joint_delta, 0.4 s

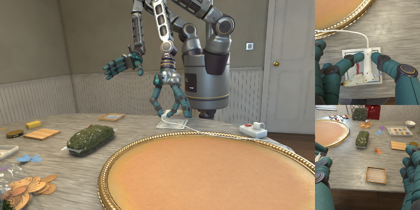R joints 14 39 0 134 125 48 -104, 674 -37 288, 64 65 -41, 73 -68 5, 202, tips 0 -119 232, 37 116 235, 0 116 235, -37 116 235. L joints -32 62 -53 127 131 16 2, 583 337 85, 25 22 -94, 64 -77 -1, 17, tips 0 25 231, 37 -125 232, 0 -21 234, -37 -124 232. Torso joints 170. Camera 1059 1200 376, -43 -87 -24, -89 46 -6

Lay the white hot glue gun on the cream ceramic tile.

R500500500500499500500500 L493554508488534528508485t500476490i500501500m500539481r500500500
